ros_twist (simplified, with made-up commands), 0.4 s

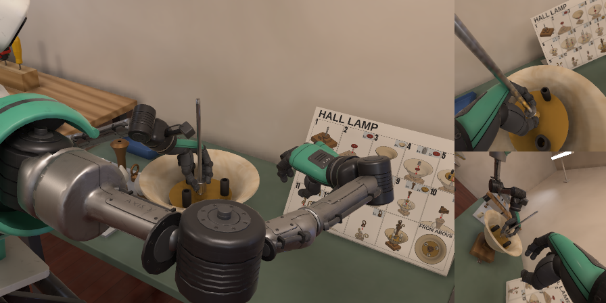R 491 -340 992, 34 47 -81, 0 86 50, 28, tips 15 25 124, 24 68 125, 6 69 125, -10 40 66, -21 39 60. L 491 -70 877, 9 -27 -96, -98 -21 -3, 21, tips 14 -29 124, 24 -63 125, 7 -66 125, -10 -43 56, -22 -42 51. Base. Camera -200 -813 1504, 64 61 -47, 69 -72 1

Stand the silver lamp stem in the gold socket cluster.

right_twist: {linear: {x: 0.000, y: 0.000, z: 0.000}, angular: {x: 0.00, y: 0.00, z: 0.00}}
right_gripper: {position: 0.028}
right_thumb: {thumb_x: 0.000, thumb_y: 0.000, thumb_z: 0.000}
right_index: {index_x: 0.000, index_y: 0.000, index_z: 0.000}
right_middle: {middle_x: 0.000, middle_y: 0.000, middle_z: 0.000}
right_ring: {ring_x: 0.000, ring_y: 0.000, ring_z: 0.000}
right_little: {little_x: 0.000, little_y: 0.000, little_z: 0.000}
left_twist: {linear: {x: 0.000, y: 0.001, z: -0.019}, angular: {x: 0.00, y: 0.00, z: 0.00}}
left_gripper: {position: 0.006}
left_thumb: {thumb_x: 0.000, thumb_y: 0.000, thumb_z: 0.000}
left_index: {index_x: 0.000, index_y: 0.000, index_z: 0.000}
left_middle: {middle_x: 0.000, middle_y: 0.000, middle_z: 0.000}
left_ring: {ring_x: 0.000, ring_y: 0.000, ring_z: 0.000}
left_little: {little_x: 0.000, little_y: 0.000, little_z: 0.000}
cmd_vel: {linear: {x: 0.000, y: 0.000}, angular: {z: 0.000}}
